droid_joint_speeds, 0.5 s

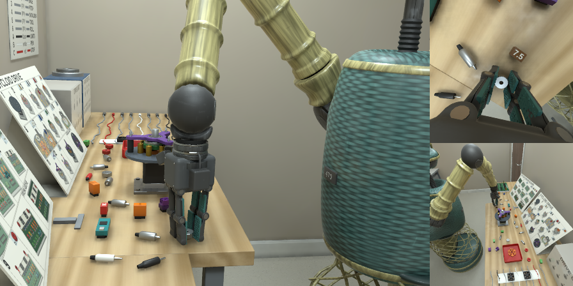R joints 140 1 47 116 -45 -44 -34, 546 125 19, 1 0 -100, -95 -32 -1, 22. Torso joints 449. Camera 668 894 375, -21 -95 -23, -98 20 5

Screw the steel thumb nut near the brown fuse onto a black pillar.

[0.05, 0.06, 0.04, 0.00, 0.03, -0.08, -0.04, 0.82, 0.000]
